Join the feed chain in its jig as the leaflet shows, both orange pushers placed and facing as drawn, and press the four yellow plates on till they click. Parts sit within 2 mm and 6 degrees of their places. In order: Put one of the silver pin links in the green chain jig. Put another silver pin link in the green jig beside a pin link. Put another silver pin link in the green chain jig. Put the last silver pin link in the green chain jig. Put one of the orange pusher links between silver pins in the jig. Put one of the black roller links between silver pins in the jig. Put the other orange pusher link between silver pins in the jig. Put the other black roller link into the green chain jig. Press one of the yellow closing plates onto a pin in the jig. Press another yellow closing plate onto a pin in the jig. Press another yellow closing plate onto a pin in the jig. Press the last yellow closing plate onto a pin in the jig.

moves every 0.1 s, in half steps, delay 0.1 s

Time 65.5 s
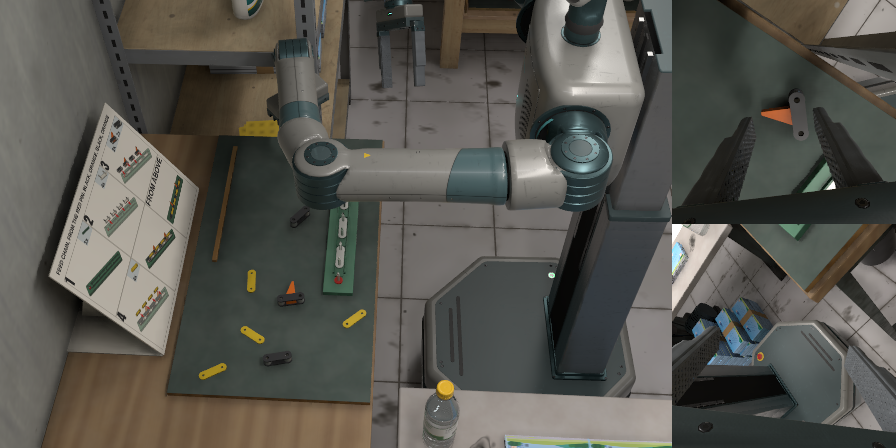C553 R522855612503573432452561563128e584799714 L464868579501600500581499558060e479794495

L502528500
L502524500
L502520500
L502512500
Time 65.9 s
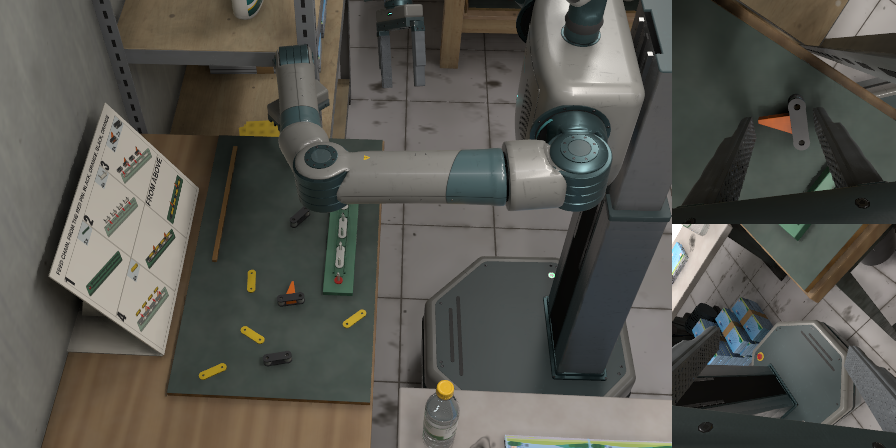C553 R522855612503573432452561563128e584799714 L464873580501600500582499558060e479797496

L502508498
hold
hold
hold
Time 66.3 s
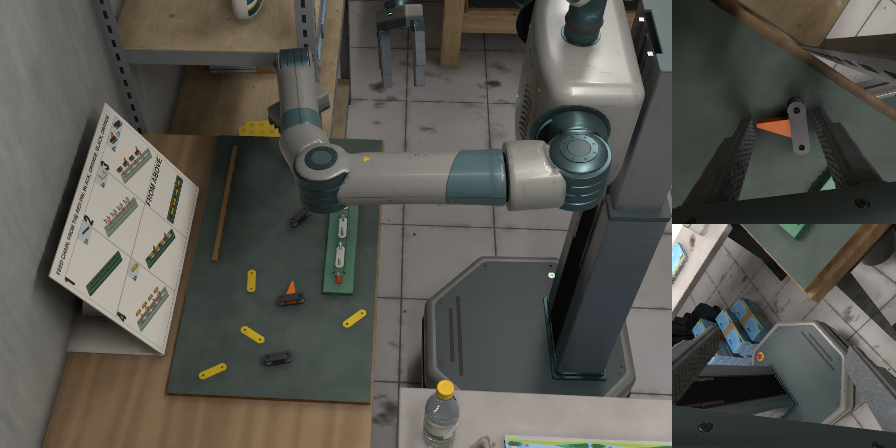C553 R522855611503573432452561563128e584799714 L464875580501600500582499558060e480798497

L500498498500500500492
hold
hold
L502498498500500502492
hold
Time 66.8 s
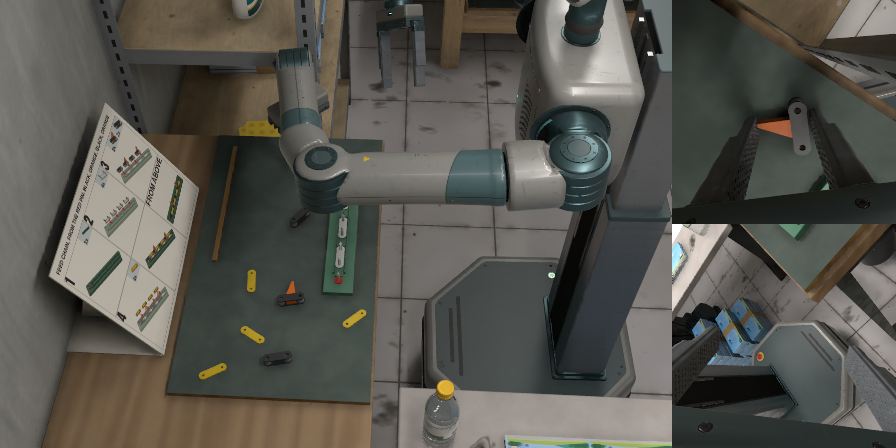C553 R522855612503573432452561563128e584799714 L464875580501600500582499558047e480798497

L502498498502500500492
hold
hold
L502498498500500500500
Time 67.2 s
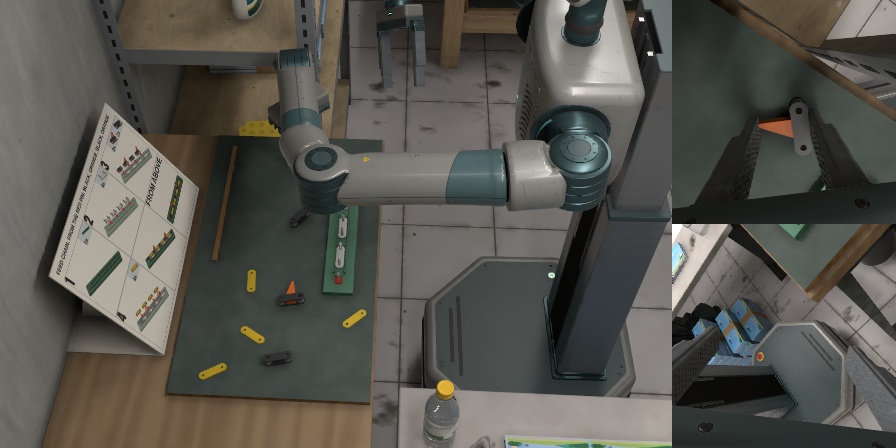C553 R522855612503573432452561563128e584799714 L464875580501600500582499558047e479798496

hold
hold
L502492498
L500484498
